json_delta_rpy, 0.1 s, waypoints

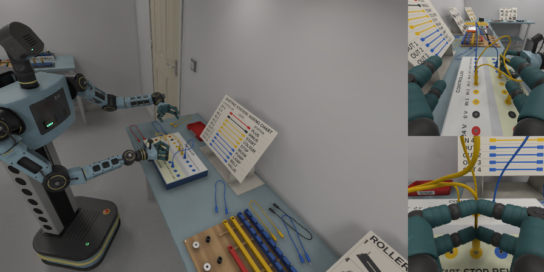R 608 147 112, 79 61 -7, 61 -79 0, 0, tips 19 -4 110, 19 6 110, -19 6 108, -19 -7 108. L 556 341 199, 60 -79 -7, -80 -61 0, 84, tips 19 50 131, 19 -50 131, -19 -50 131, -19 50 131. Base. Camera 843 -741 862, -5 81 -58, 99 13 9

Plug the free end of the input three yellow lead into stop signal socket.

{"right": {"position": {"x": -3.2, "y": -3.2, "z": -13.7}, "rotation": {"roll": -0.4, "pitch": 0.2, "yaw": 0.0}, "thumb": {"thumb_x": 0.0, "thumb_y": 13.5, "thumb_z": -13.3}, "index": {"index_x": 0.0, "index_y": -21.1, "index_z": -22.3}, "middle": {"middle_x": 0.0, "middle_y": -17.2, "middle_z": -17.4}, "ring": {"ring_x": 0.0, "ring_y": 17.0, "ring_z": -17.3}}, "left": {"position": {"x": 0.6, "y": -0.7, "z": -0.6}, "rotation": {"roll": 0.2, "pitch": 0.0, "yaw": 0.0}, "thumb": {"thumb_x": 0.0, "thumb_y": -0.4, "thumb_z": 0.0}, "middle": {"middle_x": 0.0, "middle_y": -0.1, "middle_z": 0.0}, "ring": {"ring_x": 0.0, "ring_y": 0.1, "ring_z": 0.0}}, "base": {"forward": 0.0, "left": 0.1, "turn_left": 0.0}}
